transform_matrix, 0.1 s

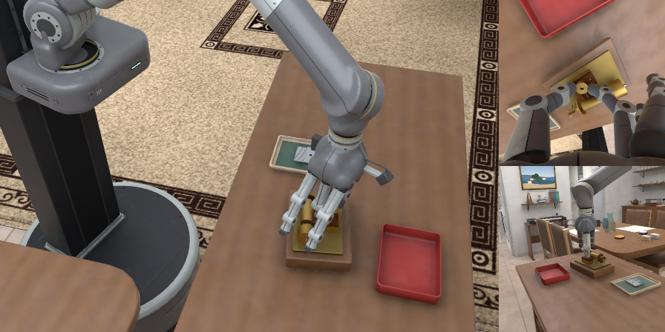R 740 19 94, 0 0 -100, -17 -99 0, 19, tips 0 -22 176, 30 115 164, 0 20 178, -30 117 163. Camera 977 -684 898, -38 61 -69, 85 53 0
matrix: 0.985 -0.171 -0.003 0.740 -0.171 -0.985 0.000 0.019 -0.002 0.001 -1.000 0.094; gripper: 0.019; thumb: 0.000 -0.022 0.176; index: 0.030 0.115 0.164; middle: 0.000 0.020 0.178; ring: -0.030 0.117 0.163

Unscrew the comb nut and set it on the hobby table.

matrix: 0.989 -0.146 -0.004 0.741 -0.146 -0.989 0.000 0.019 -0.004 0.000 -1.000 0.093; gripper: 0.004; thumb: 0.000 -0.012 0.172; middle: 0.000 0.003 0.171; ring: -0.030 0.116 0.164
